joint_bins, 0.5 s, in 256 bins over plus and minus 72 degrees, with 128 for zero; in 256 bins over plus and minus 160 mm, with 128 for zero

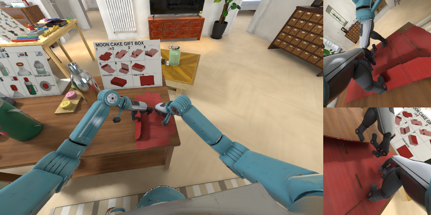R joints 34 14 -35 102 20 -76 10, 524 -71 758, 0 0 -100, 87 49 0, 29, tips 16 17 107, 16 77 107, 6 44 75. L joints 48 13 -36 84 58 -75 -40, 531 31 780, 2 -7 -100, -25 97 -7, 28, tips 17 -17 106, 16 -77 108, 6 -44 74. Torso joints 236. Base. Camera 172 -13 1285, 63 -11 -77, -17 -99 0

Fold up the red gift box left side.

128 128 128 128 128 128 128 80 128 128 128 128 128 128 128 128 128 121 136 130 143 130 125 132 78 128 128 128 128 128 128 128 128 128 128 128 128 128
